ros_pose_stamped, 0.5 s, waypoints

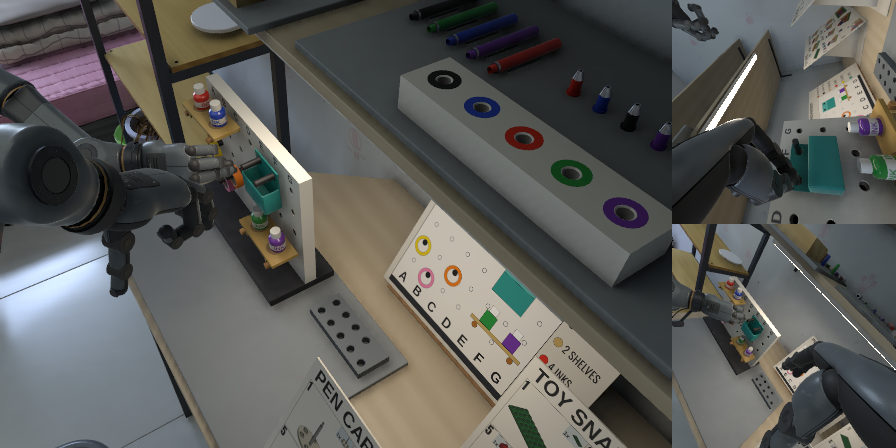R 492 -261 434, 0 0 -100, 87 50 0, 96, tips 17 -13 122, 29 105 124, 6 107 125, -13 40 67. L 650 51 247, 94 10 -31, -25 84 -48, 0, tips 15 -41 123, 24 -49 124, 6 -45 63, -14 -43 57. Camera 476 -727 921, 30 62 -73, 90 -44 0
right_pose: {position: {x: 0.4920, y: -0.2607, z: 0.4340}, orientation: {x: -0.499, y: -0.866, z: 0.000, w: 0.000}}
right_gripper: {position: 0.0960}
right_thumb: {thumb_x: 0.0169, thumb_y: -0.0127, thumb_z: 0.1217}
right_index: {index_x: 0.0289, index_y: 0.1047, index_z: 0.1239}
right_middle: {middle_x: 0.0056, middle_y: 0.1069, middle_z: 0.1248}
right_ring: {ring_x: -0.0131, ring_y: 0.0403, ring_z: 0.0669}
left_pose: {position: {x: 0.6504, y: 0.0514, z: 0.2473}, orientation: {x: -0.253, y: 0.770, z: -0.121, w: 0.573}}
left_gripper: {position: 0.0000}
left_thumb: {thumb_x: 0.0150, thumb_y: -0.0409, thumb_z: 0.1230}
left_index: {index_x: 0.0236, index_y: -0.0485, index_z: 0.1243}
left_middle: {middle_x: 0.0056, middle_y: -0.0451, middle_z: 0.0632}
left_ring: {ring_x: -0.0135, ring_y: -0.0426, ring_z: 0.0565}

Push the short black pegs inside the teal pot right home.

right_pose: {position: {x: 0.4916, y: -0.2606, z: 0.4341}, orientation: {x: -0.499, y: -0.866, z: 0.000, w: 0.000}}
right_thumb: {thumb_x: 0.0170, thumb_y: -0.0126, thumb_z: 0.1217}
right_index: {index_x: 0.0295, index_y: 0.1069, index_z: 0.1229}
right_ring: {ring_x: -0.0133, ring_y: 0.0403, ring_z: 0.0670}
left_pose: {position: {x: 0.6429, y: 0.0091, z: 0.2467}, orientation: {x: -0.253, y: 0.770, z: -0.121, w: 0.573}}
left_thumb: {thumb_x: 0.0187, thumb_y: -0.0525, thumb_z: 0.1186}
left_index: {index_x: 0.0228, index_y: -0.0365, index_z: 0.1189}
left_middle: {middle_x: 0.0056, middle_y: -0.0452, middle_z: 0.0631}
left_ring: {ring_x: -0.0134, ring_y: -0.0423, ring_z: 0.0567}
